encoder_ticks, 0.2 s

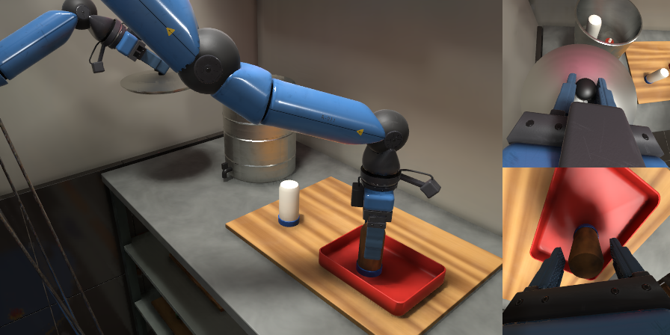R joints 54 33 39 0 -73 -163, 386 -632 88, 0 1 -100, -94 -33 0, 72. L joints -25 -1 116 8 -66 -10, 524 -20 323, 63 -43 -64, -57 -82 0, 33. Torso joints 845. Base. Camera -342 -816 614, 76 47 -45, 52 -86 -2
2659,2421,2496,2048,1223,195,72,1767,2034,3372,2141,1301,1934,33,845,0,0,2048

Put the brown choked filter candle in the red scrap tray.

2659,2393,2588,2048,1158,195,72,1767,2032,3374,2142,1301,1933,1,845,0,0,2048
